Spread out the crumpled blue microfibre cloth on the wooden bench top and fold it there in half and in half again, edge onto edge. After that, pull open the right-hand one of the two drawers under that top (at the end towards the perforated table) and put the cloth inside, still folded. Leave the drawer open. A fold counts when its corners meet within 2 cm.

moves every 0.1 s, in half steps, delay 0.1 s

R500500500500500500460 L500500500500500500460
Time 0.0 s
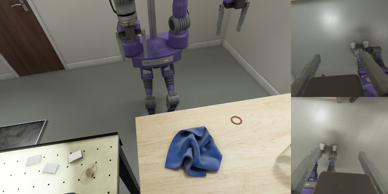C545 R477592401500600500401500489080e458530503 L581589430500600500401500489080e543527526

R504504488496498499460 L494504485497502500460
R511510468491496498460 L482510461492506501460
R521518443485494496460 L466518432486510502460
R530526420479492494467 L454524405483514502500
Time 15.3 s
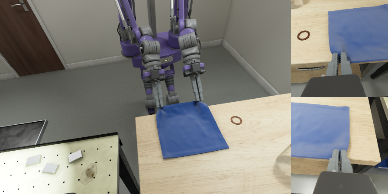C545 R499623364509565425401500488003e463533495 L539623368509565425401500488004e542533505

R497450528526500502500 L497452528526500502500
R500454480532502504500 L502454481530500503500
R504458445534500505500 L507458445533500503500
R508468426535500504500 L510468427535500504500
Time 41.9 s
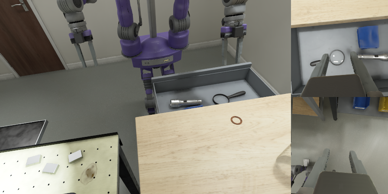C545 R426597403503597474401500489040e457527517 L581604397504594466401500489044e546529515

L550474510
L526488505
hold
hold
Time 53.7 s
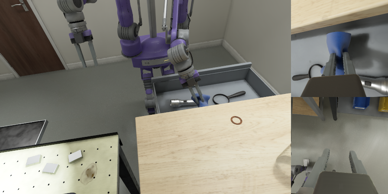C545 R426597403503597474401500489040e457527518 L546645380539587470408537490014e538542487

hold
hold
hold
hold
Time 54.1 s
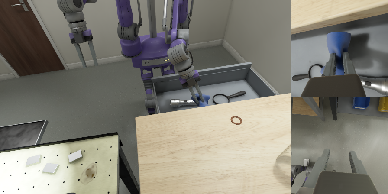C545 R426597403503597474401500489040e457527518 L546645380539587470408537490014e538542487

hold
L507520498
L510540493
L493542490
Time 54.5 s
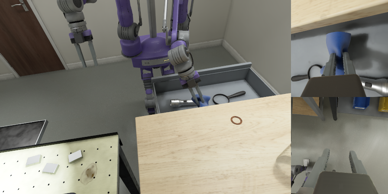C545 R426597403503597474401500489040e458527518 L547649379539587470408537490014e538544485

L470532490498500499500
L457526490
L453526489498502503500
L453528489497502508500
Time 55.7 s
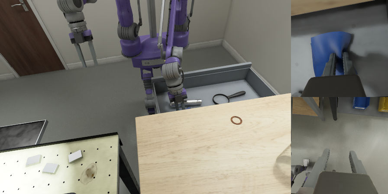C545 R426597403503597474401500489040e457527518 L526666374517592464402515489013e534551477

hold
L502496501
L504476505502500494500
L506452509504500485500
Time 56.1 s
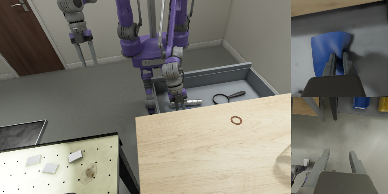C545 R426597403503597474401500489040e457527518 L526664375519592465402516489013e534550478

L512436514505498476500
L526430515507498470500
L548444513508500466500
L572464512505500464500
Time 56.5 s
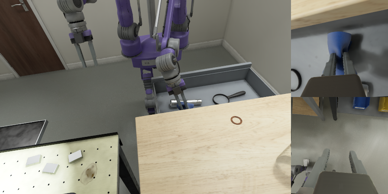C545 R426597403503597474401500489040e458527518 L532651378536588469407535490013e533546482

L588484509505498464500
L596496510504498465500
L598502509504500465500
L596502510503500467500
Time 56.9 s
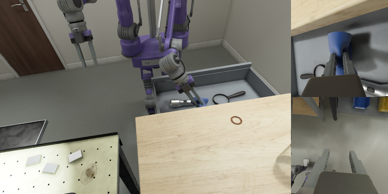C545 R426597403503597474401500489040e457527518 L551649380557577472419558491013e535547481

L578500506503500472500
L555500504503500480500
L529500502501500488500
L509500502
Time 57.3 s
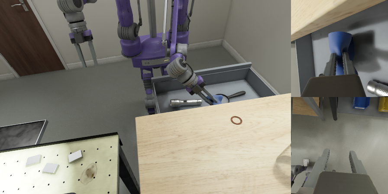C545 R426597403503597474401500489040e457527518 L564649381568568473428569493013e536549479

hold
hold
hold
L500500500
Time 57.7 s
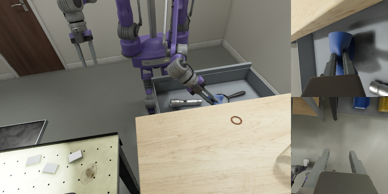C545 R426597403503597474401500489040e458527518 L564649381568568473428569492013e536549479

hold
hold
hold
hold
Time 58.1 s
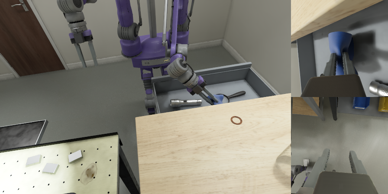C545 R426597403503597474401500489040e457527518 L564649381568568473428569492013e536549479

hold
hold
hold
hold
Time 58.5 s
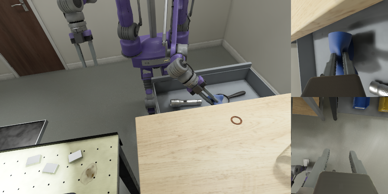C545 R426597403503597474401500489040e457527518 L564649381568568473428569492013e536549479

hold
hold
hold
hold
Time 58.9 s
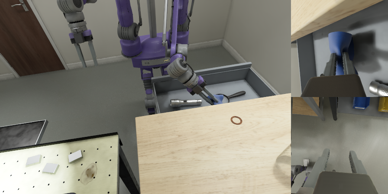C545 R426597403503597474401500489040e457527518 L564649381568568473428569492013e536549479

hold
hold
hold
L484512495
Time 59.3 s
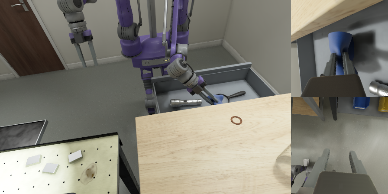C545 R426597403503597474401500489040e457527518 L564649381568568473428569492013e536549479

L464524491
L446524489499500502500
L438518488499500504500
L434512490499502504500
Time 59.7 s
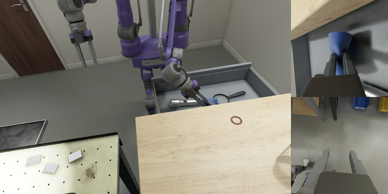C545 R426597403503597474401500489040e458527518 L554654379567569473427568492013e532553475

L434512490498502506500
L434512490498502506500
L436514489498500509500
L442518491498500519500
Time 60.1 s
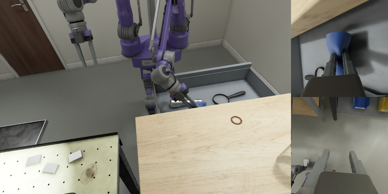C545 R426597403503597474401500489040e458527518 L540656377564571471424565492013e527556474

L446522492495500529500
L458524493493502535500
L466524495494502538500
L470524497495502539500
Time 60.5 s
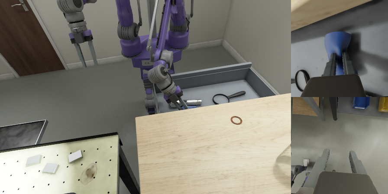C545 R426597403503597474401500489040e457527518 L530661375546583468411545490012e528554475

L468522496495500539500
L474522495495500539500
L480520497496500535500
L491512498497502523500
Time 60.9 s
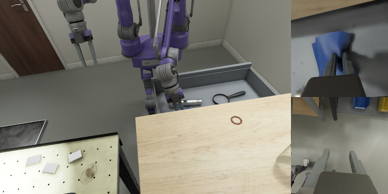C545 R426597403503597474401500489040e457527518 L525666374522591465403520489012e532552476

L496504499
hold
hold
L500504500498498509500
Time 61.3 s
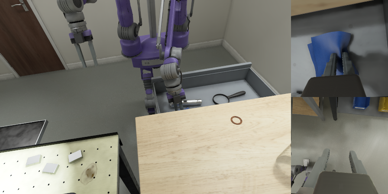C545 R426597403503597474401500489040e457527518 L524666374518592464402516490011e533552476

L500508500497498518500
L501510498499500522500
L500510500500502520533
L504508501498500513500
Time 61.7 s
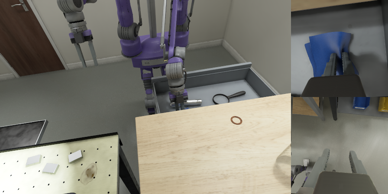C545 R426597403503597474401500489040e457527518 L524668374506593463401503489011e536551477

L507506500
L510504500502500501500
L510502500
L510502500
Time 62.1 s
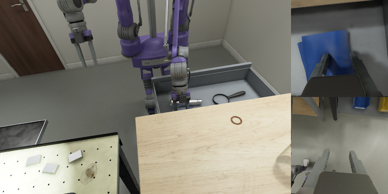C545 R426597403503597474401500489040e457527518 L526668374504593463401500489044e537550477

L510498500
L506480502
L504458505
L503440512
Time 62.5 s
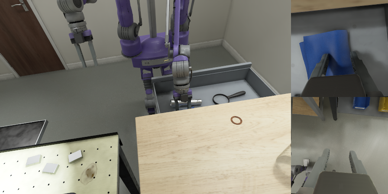C545 R426597403503597474401500489040e457527518 L527664375504593463401500489044e538548480

L504434518502500501500
L503442520
L502454517
L500474510
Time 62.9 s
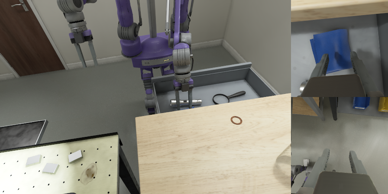C545 R426597403503597474401500489040e457527517 L528652379504593464401500489044e539542488

L500492503501500498500
hold
hold
L514514488497496500478
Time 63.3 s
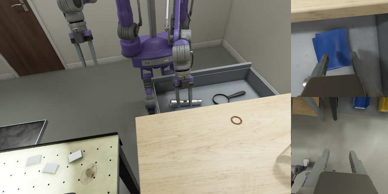C545 R426597403503597474401500489040e457527518 L528651379504593464401500489044e539541488

L531528476494492501500
L544540465491490498500
L547546461490490497500
L541550466491490498500
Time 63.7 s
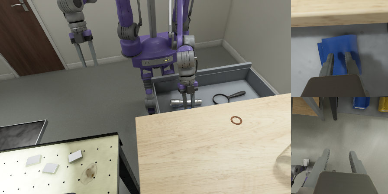C545 R426597403503597474401500489040e457527518 L536658373507591460402500483022e540546482

L532550474493492500500
L518546486
L506538495500498500478
L502522501
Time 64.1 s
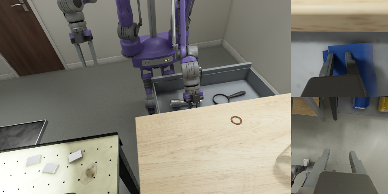C545 R426597403503597474401500489040e457527518 L541668369509590457402500479022e541551476

L502508504
hold
L503504502
L505504504
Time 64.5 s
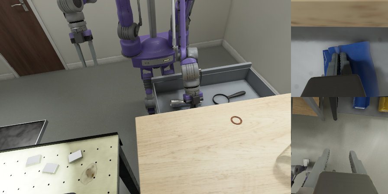C545 R426597403503597474401500489040e458527518 L541668369509590457402500479004e541551476

hold
L503504502
L503500502
L505488504
